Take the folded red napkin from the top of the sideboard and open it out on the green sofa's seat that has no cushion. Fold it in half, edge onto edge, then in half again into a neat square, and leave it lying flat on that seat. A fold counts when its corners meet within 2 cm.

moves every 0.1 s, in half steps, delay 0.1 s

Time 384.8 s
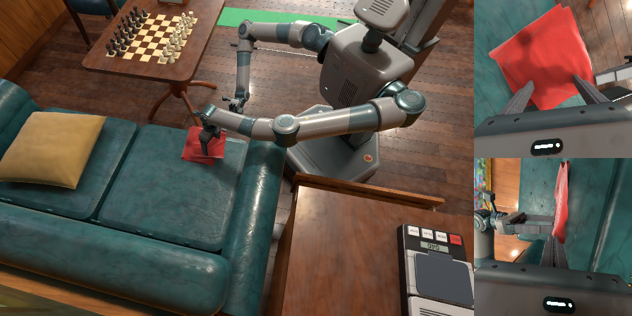C561 R473790446463500407500600500002e510733571 L458788425491599504551501586093e540706386

R503498500 L528468463500474497473
L538482448498462496500
L545490436499456494460
L550496433499452492479e516486430
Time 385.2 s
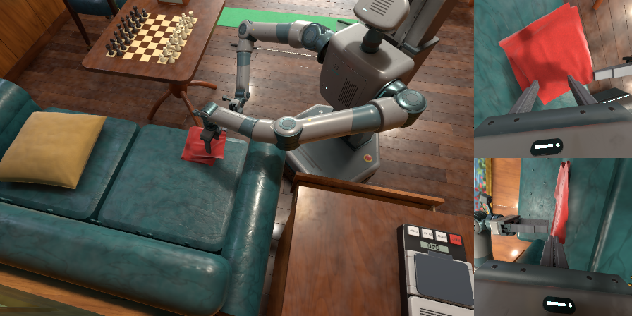C561 R473790446463500407500600500002e510733571 L461785420492600502538501592053e541702376

L552498431499452492484e518486432
L544504440501458493500e513490446
L535510454499468494500e511502462
L522512474500480497500e507510479
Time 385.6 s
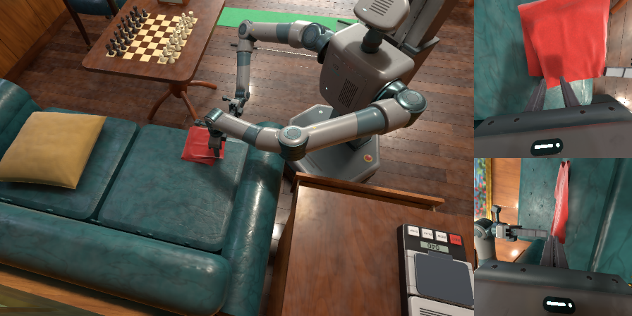C561 R473790446463500407500600500002e510733571 L469785410495600500514500599036e544700366

L511512486e502510494
L505510497
hold
L503502500
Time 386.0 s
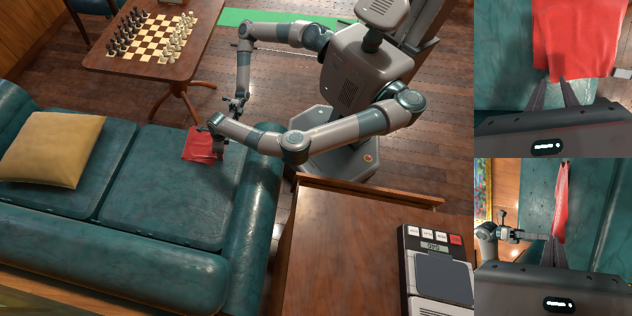C561 R473790446463500407500600500002e510733571 L470787407496600500508500600036e544701364

hold
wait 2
L501500496500500500495
L502504494500500500490
L502508491
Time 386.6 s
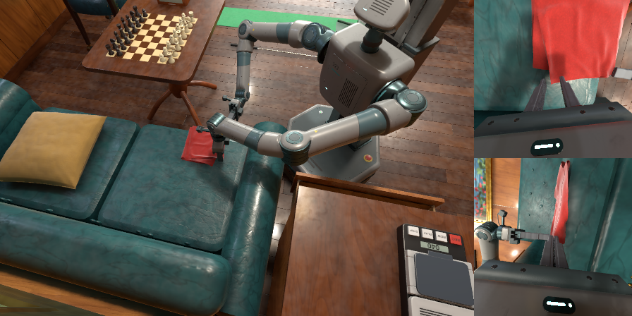C561 R473790446463500407500600500002e510733571 L470788407496600500508500600026e544701364

L502512491
L502510491
L501510496
L501508498
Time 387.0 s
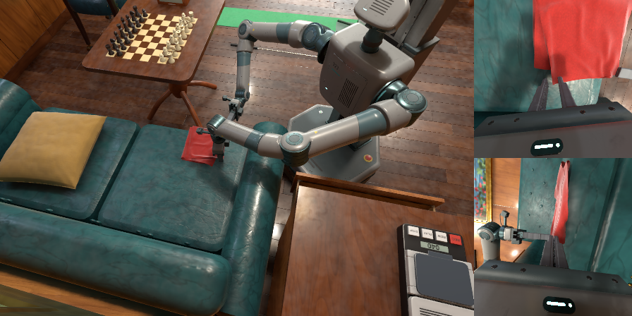C561 R473790446463500407500600500002e510733571 L471790406496600500508500600026e545702364

L503508500
L503506500
L503504500
hold
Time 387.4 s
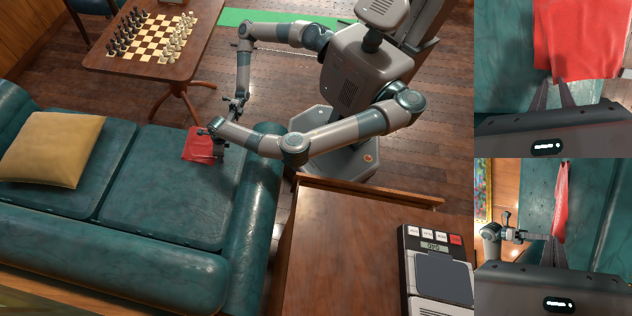C561 R473790446463500407500600500002e510733571 L471791406496600500508501600026e545703364

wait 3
L500496500
L502494501
L502492501
hold
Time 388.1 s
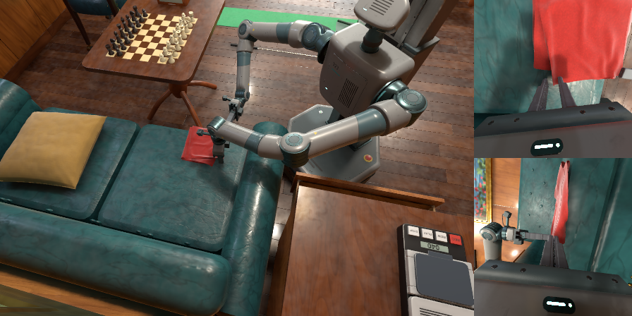C561 R473790446463500407500600500002e510733571 L471791406496600500508500600026e545703364

L503494500500500500496
L503496503
L503496505500500500493
L502496507
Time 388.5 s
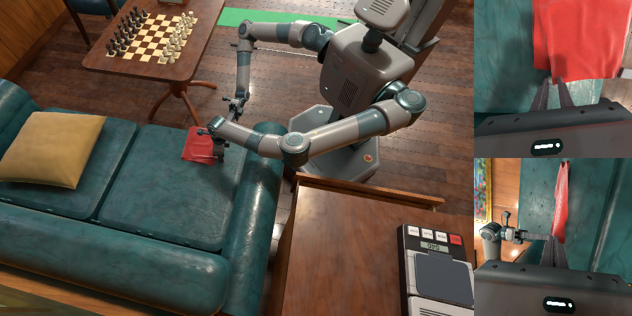C561 R473790446463500407500600500002e510733571 L471791406496600500508500600017e545703364

L501496508500500500496
L502498507
L502498507
hold
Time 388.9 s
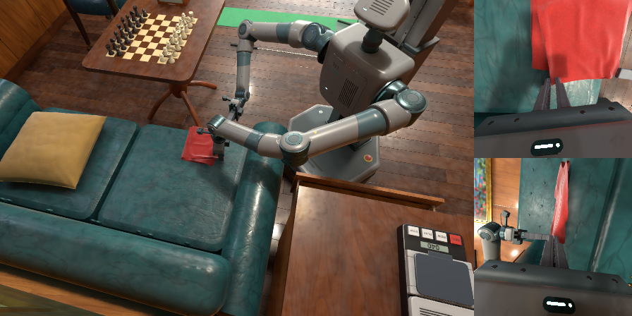C561 R473790446463500407500600500002e510733571 L471790407496600500508500600013e544703365

hold
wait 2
R502496501 L503496500
R502494501 L503494500
R503492505 L503490500
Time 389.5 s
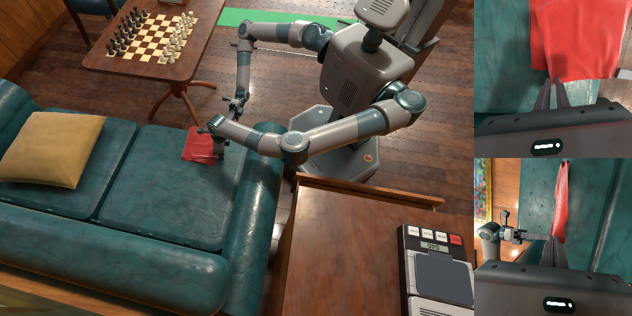C561 R473790447463500407500600500002e511733571 L471790408497600500508500600013e544703365

R502490507 L500486500
R504490508 L500486500
R504490508 L500486500
R505490509 L503486500
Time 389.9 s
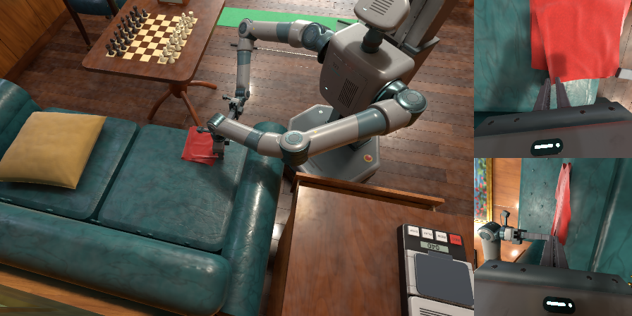C561 R473789448463500407500600500002e511732572 L471788408497600500508501600013e544702365

R504490511 L503486500
R504490511 L503486500
R504490511 L501486498
R504492508 L500488500
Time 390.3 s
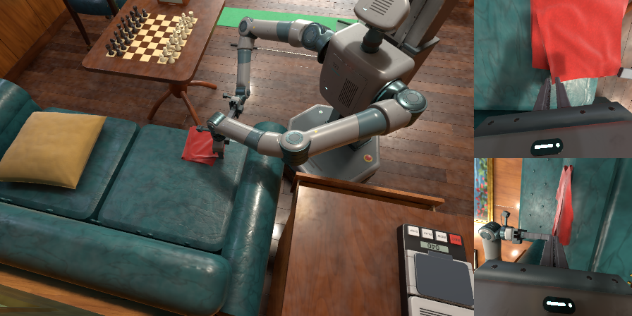C561 R474788449463500407500600500002e512730574 L471787408496600500508501600013e544701364

R504492508 L501490498
L502492501
hold
hold
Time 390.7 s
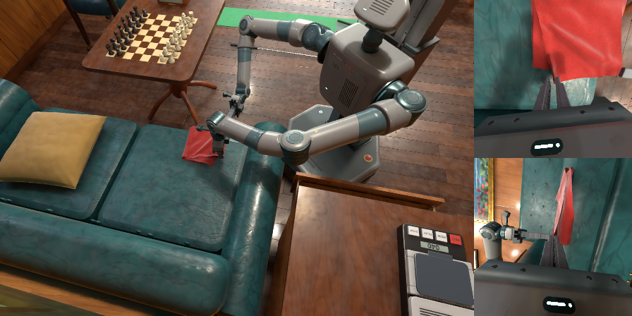C561 R474787451463500407500600500002e512729575 L471786408496600500508500600013e544700364

L503498500
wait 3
L504498501
R502498501 L506498502501500498496
R503498503 L510500503500500497500
R502498504 L515500504501500496500
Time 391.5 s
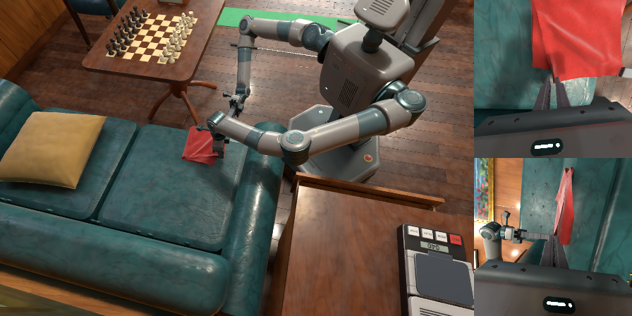C561 R474787451463500407500600500002e512729575 L471786408497600500508500600008e544701364

R503498505 L518502507499500494500
L518502507499500494492
R503498505 L515504507500500497500
R503498505 L513506506
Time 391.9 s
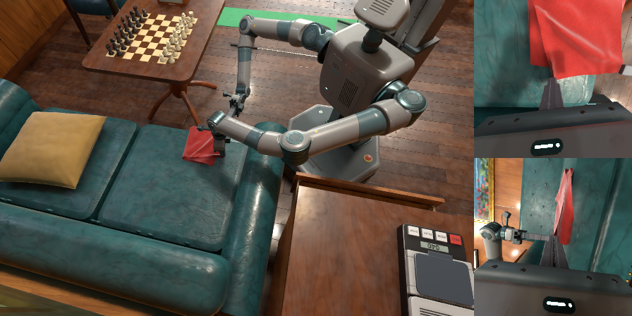C561 R474787451463500407500600500002e512729575 L473786409500600500508500600000e544701365

L512506505
L510504503
R502496501
L504500501
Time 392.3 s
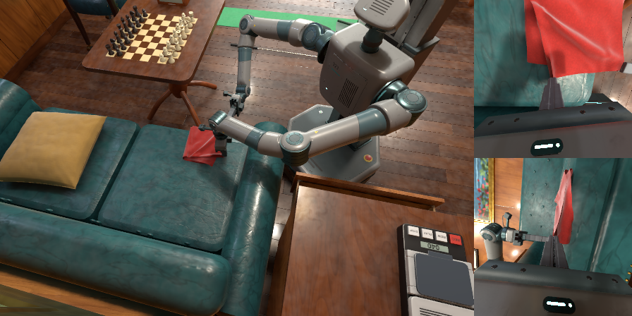C561 R474787452463500407500600500002e512729575 L475787410500600500508500600000e545701364

hold
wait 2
L503500500
L503502500
L500506500e499500507
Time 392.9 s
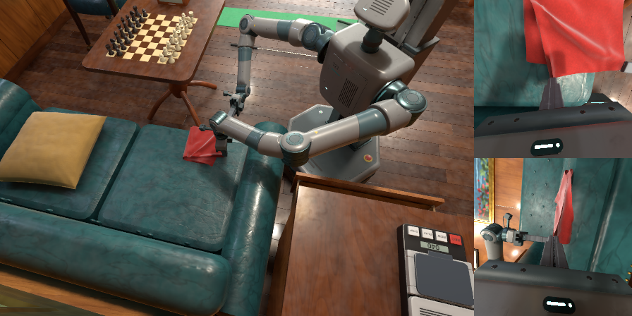C561 R474787452463500407500600500002e512728575 L475788410500600500508500600000e545702364

L500510500
L500512500
L503512500
L501510498
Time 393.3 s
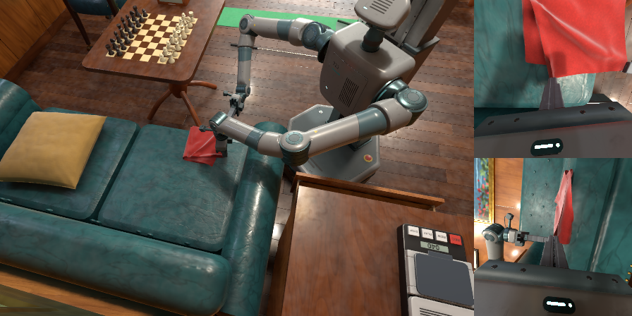C561 R474787452463500407500600500002e512728575 L475790410500600500508500600000e544702364

L501506498
L501506498
L502504501
L502504501
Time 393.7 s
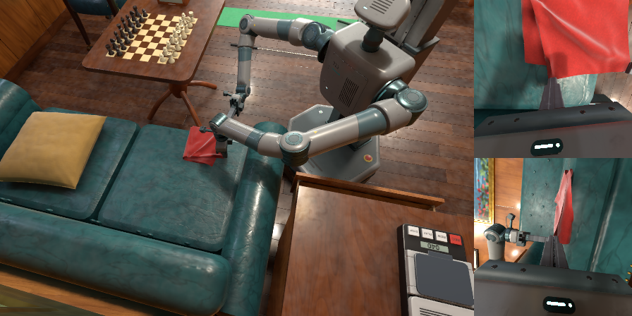C561 R474787452463500407500600500002e512728575 L475791410500600500508500600000e545703365

hold
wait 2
R500498497 L500500497500502500500
R499498494 L498500493
R499498489 L493500489500506500500
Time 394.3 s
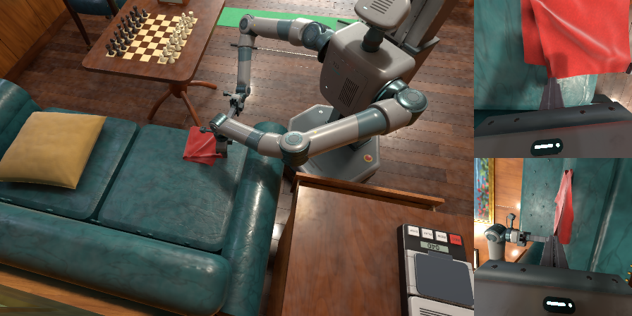C561 R474787452463500407500600500002e512728575 L475792409500600500509500600000e544703365

R498498483 L490500484500506500500
R498498480 L488500483500508500500
R497498479 L487500481500508500500
R495498481 L487500481500510500500
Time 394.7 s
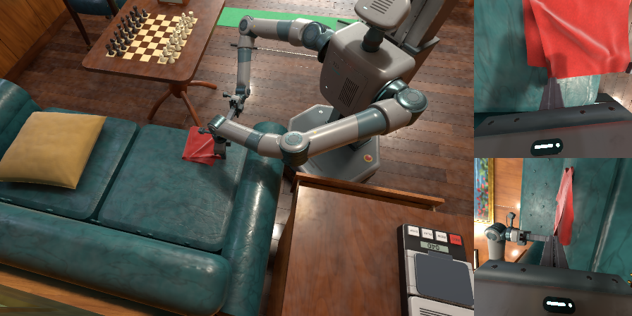C561 R474787449463500407500600500002e511730574 L473792407500600500513500599000e544704365

R495498481 L486500483499510502500
R495498481 L487500481499510502500
R498498480 L486500483499508502500
R498498483 L488500483500508500500
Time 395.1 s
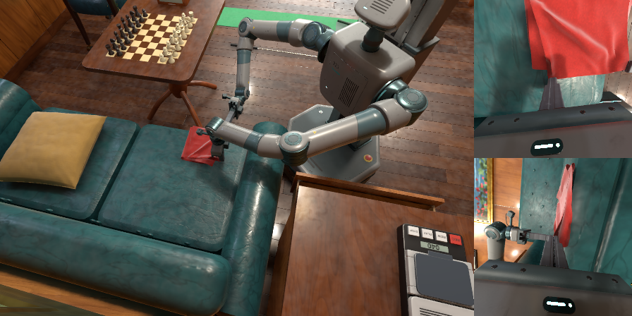C561 R473787446463500407500600500002e511731572 L471792405500600500518500598000e544705366

R499498486 L490500487
L496500492500504500500
L498500496
hold
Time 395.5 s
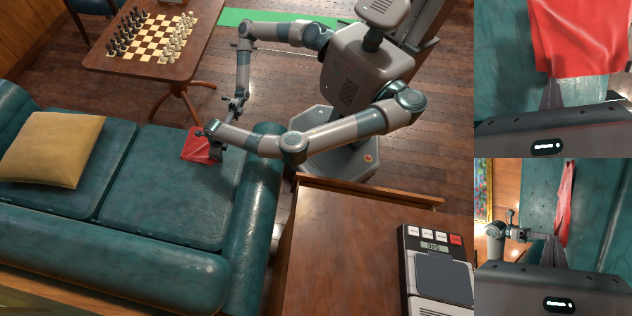C561 R473787444463500407500600500002e510732571 L469792403500600500520500598000e544705366

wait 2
R501496498 L500500497500502500500
R501496496503500500500 L498500493
R500496490506500499500 L495500491500504500500
R500498487507500498500 L493500486500506500500
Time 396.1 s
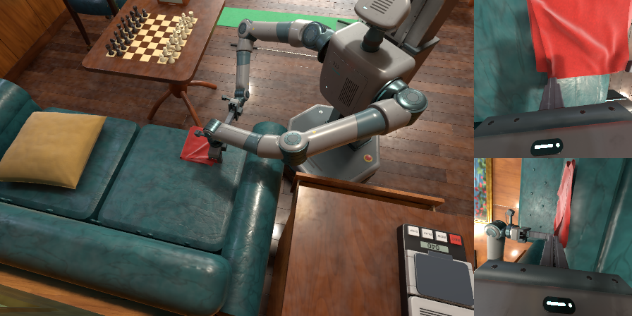C561 R472787444463501407500600501002e510732571 L469792402500600500521500598000e544705367

R500498484507500498500 L490500484500508500500
R501498483507500498500 L490500484498508499500
R501498483508500496500 L490500484497508500500
R500498484508500496500 L490500484499506502500
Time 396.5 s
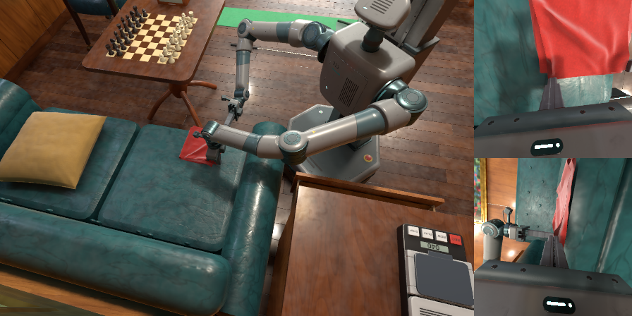C561 R472787441463505407502600505002e510732570 L467792400500600500526500597000e544706368

R500498484508500496500 L490500484499506502500
R500498484508500496500 L491500482
R500500484508500496500 L493500484500504500500
R499500486508500496500 L493500484500504500500
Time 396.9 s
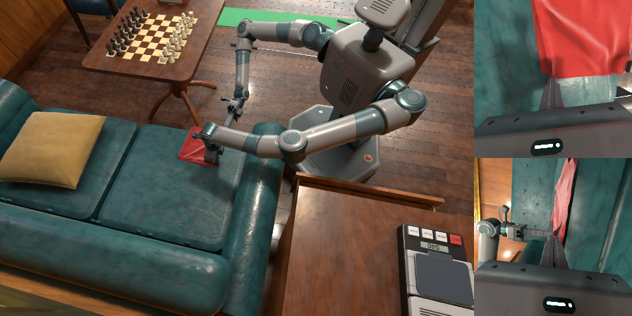C561 R472787439463511408504599510002e509731570 L465792397500600500528500596000e543706369

R500498487507500498500 L493500486500504500500
R500496490506500499500 L495500491
L498500493
hold
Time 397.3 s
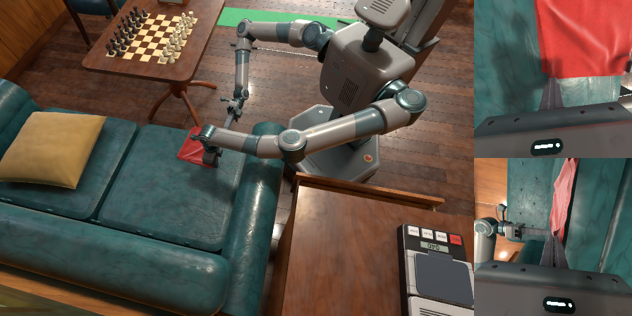C561 R472787437463514408505599513002e508731569 L464792396500600500530500595000e543707370

R501498498
L501500498
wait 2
R506498499
R510498498
R515498497
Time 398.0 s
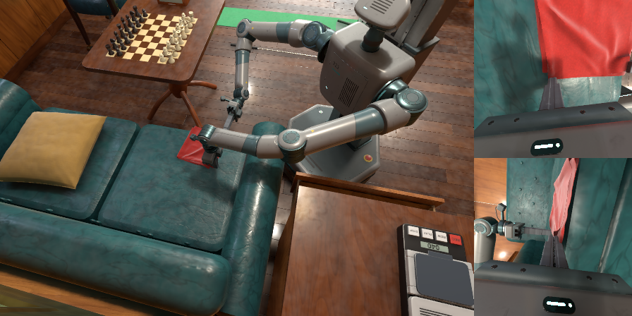C561 R472787437463514408505599513002e508731569 L464792396500600500530500595000e543707370

R518498494500500500510
R518496494500500500507
R517494496500500500503
R513494503
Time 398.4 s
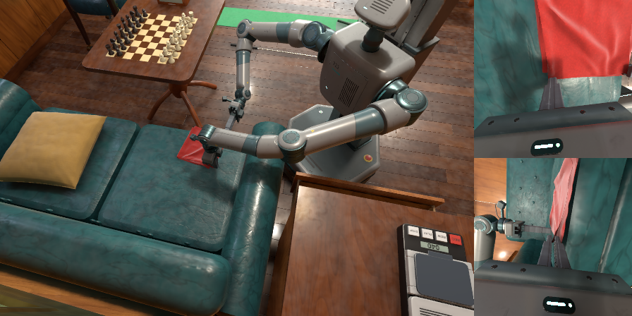C561 R475787437463514408505599513015e509732569 L464792396500600500530500595000e543707370

R510494510
R509496520
R508496528500500500505
R510496532
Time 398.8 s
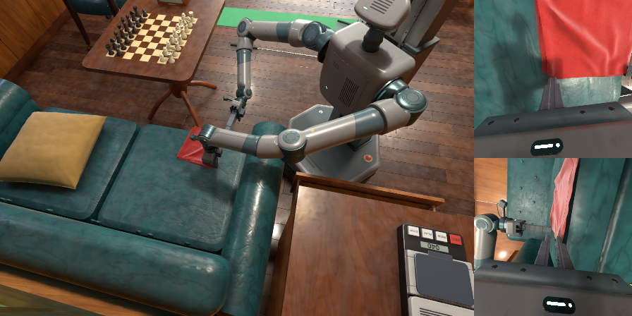C561 R476786439463514408505599513020e510730571 L464792396500600500530500595000e543707370

R510496535503500500500
R507492539511500496500
R501486543519500492503
R498480543529500490500
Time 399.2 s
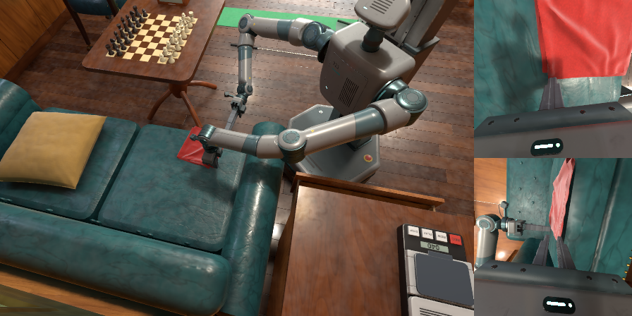C561 R477786445463519409507598517023e512725576 L464792396500600500530500595000e543707370

R498474543533500488500
R501474540534500487500
R502476535529500487500
R504482524522498489500
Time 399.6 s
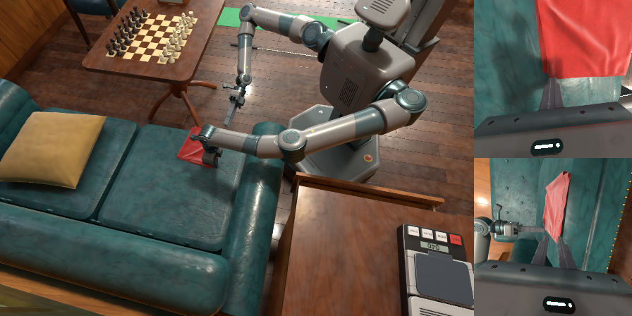C561 R476782452465538415514592536023e513713581 L464792396500600500530500595000e543707370

hold
R503494505
hold
hold
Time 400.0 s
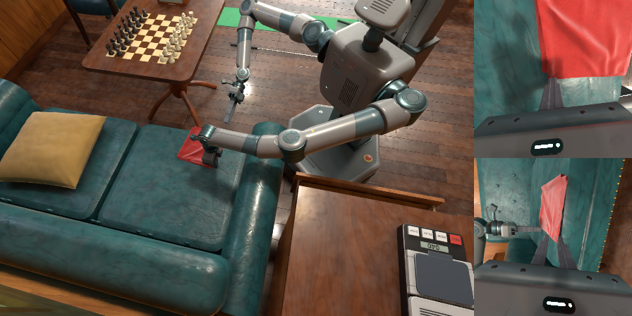C561 R477781454466542416516591539023e514710582 L464792396500600500530500595000e543707370

hold
L503494500
L501488498
L501480498
L497472497500502500500
L487472494500504503500
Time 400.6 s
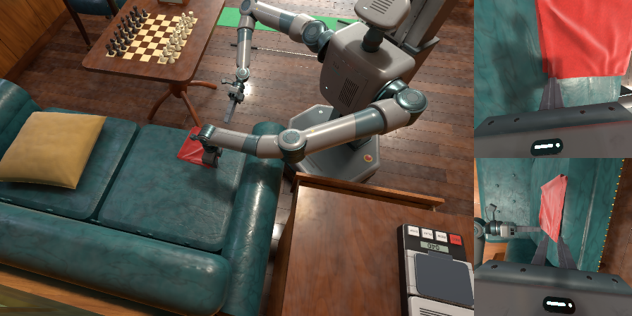C561 R476781454466542416516591539023e514710582 L464790396500600500530500595000e543706369

L473478488502506504500
L458488481502508507500
L449494476502510507500
L454498477502508507500
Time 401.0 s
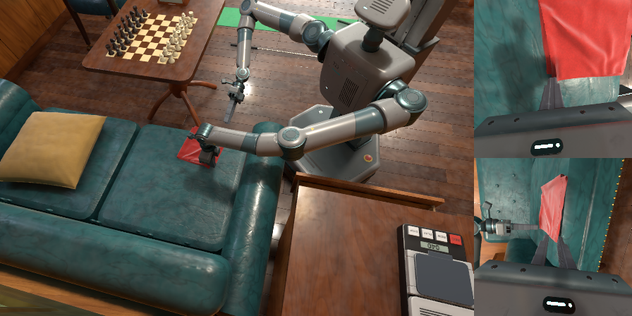C561 R477781454466542416516591539023e514710582 L459787394498600501533500594000e542706375

L463498482501508506500
hold
L489496494
hold
